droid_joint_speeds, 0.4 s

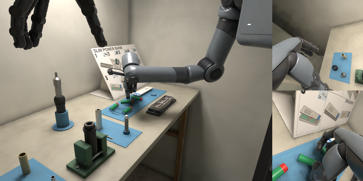R joints 0 13 -3 94 -23 -101 100, 442 -425 836, 0 0 -100, -18 -98 0, 14, tips 17 25 108, 26 67 109, 6 44 75, -13 40 67. L joints 78 57 -60 97 -118 78 -123, 602 73 1142, 0 0 -100, -100 0 0, 96, tips 17 13 122, 29 -106 123, 6 -107 125, -18 -107 121. Torso joints 741. Base. Camera 529 403 1159, -14 -93 -33, -99 15 1

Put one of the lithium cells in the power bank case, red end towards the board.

[-0.02, -0.01, -0.01, -0.09, -0.01, 0.09, 0.05, 0.86, 0.000, 0.000, 0.000, 0.000, 0.000, 0.000, 0.000, 0.000, 0.000, 0.000, 0.000, 0.000, 0.00, 0.00, 0.00, 0.00, 0.00, 0.00, 0.00, 0.00, 0.000, 0.000, 0.000, 0.000, 0.000, 0.000, 0.000, 0.000, 0.000, 0.000, 0.000, 0.000, 0.000, 0.000, 0.000, 0.000]
